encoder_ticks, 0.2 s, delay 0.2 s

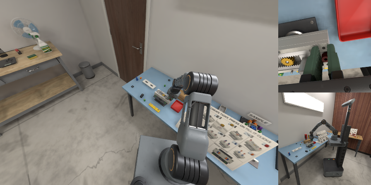R joints 4 47 93 0 40 32, 556 -34 924, 0 0 -100, -58 -81 0, 13. Torso joints 594. Base. Camera 16 178 1617, 63 10 -77, 16 -99 0
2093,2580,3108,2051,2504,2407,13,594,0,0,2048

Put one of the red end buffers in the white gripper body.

2093,2581,3108,2051,2503,2407,28,594,0,0,2048
